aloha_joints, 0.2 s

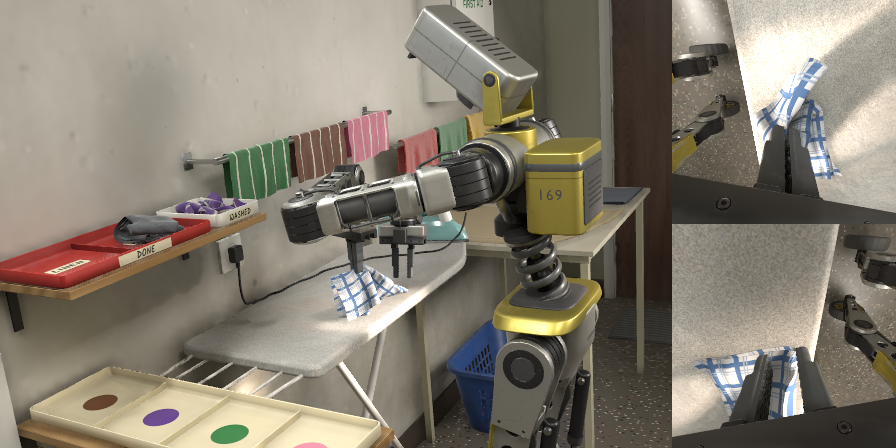R joints 67 44 -84 114 76 -77 -38, 377 -109 927, -2 20 -98, -96 -29 -4, 24. L joints 79 30 -83 109 82 -94 150, 392 75 999, 0 0 -100, 95 -32 0, 2. Torso joints 482. Base. Camera -519 1483 1513, 55 -80 -24, -84 -54 -10
[1.385, 0.521, -1.451, 1.903, 1.423, -1.644, 2.614, 0.02, 1.177, 0.765, -1.467, 1.984, 1.335, -1.341, -0.666, 0.22, 0.482, 0.000, 0.000, 0.000]

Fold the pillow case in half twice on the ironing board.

[1.365, 0.527, -1.448, 1.913, 1.411, -1.645, 2.754, 0.00, 1.168, 0.751, -1.468, 2.007, 1.305, -1.341, -0.572, 0.22, 0.482, 0.000, 0.000, 0.000]
